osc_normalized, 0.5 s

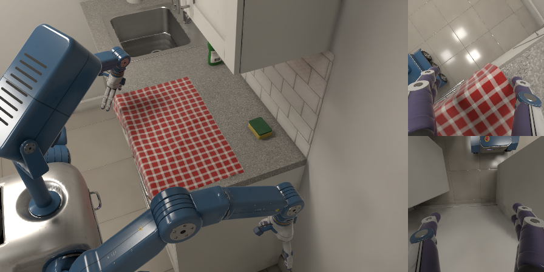R 659 -225 1015, 0 0 -100, 0 100 0, 126, tips 0 -75 146, 12 74 147, -12 74 147. L 361 735 950, -26 16 -95, 62 79 -4, 126, tips 0 76 146, 12 -74 147, -12 -74 147. Camera 253 -686 2095, 25 65 -72, 93 -38 -2

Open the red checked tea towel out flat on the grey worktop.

[0.000, 0.000, 0.000, 0.000, 0.000, 0.000, -1.00, 0.000, 0.000, 0.000, 0.000, 0.000, 0.000, 0.000, 0.000, 0.000, 0.003, -0.004, 0.002, 0.004, 0.000, 0.015, -1.00, 0.000, 0.000, 0.000, 0.000, 0.000, 0.000, 0.000, 0.000, 0.000]
